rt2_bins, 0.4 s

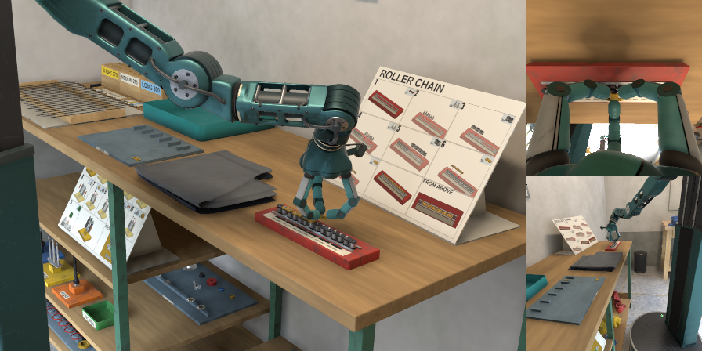R 279 -491 48, 0 0 -100, -79 -61 0, 15, tips 0 -15 136, 13 8 136, -15 8 136. Base. Camera -834 -966 551, 83 45 -33, 49 -87 3

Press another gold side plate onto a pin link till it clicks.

0 125 127 127 128 128 127 255 128 128 128 128 128 128 128 128 128 128 128 128
